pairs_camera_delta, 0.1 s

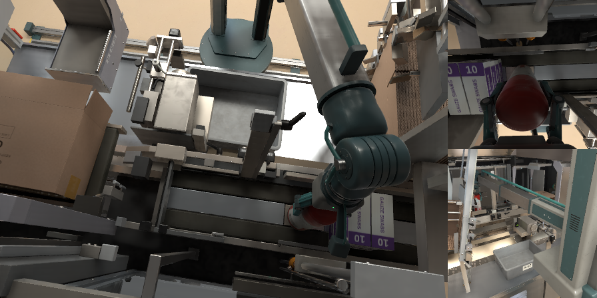R 186 126 591, -3 48 88, -99 -14 4, 65. Camera 1691, 1 -32 -95

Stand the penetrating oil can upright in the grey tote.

position x=+0 y=-2 z=-6 grip=-10
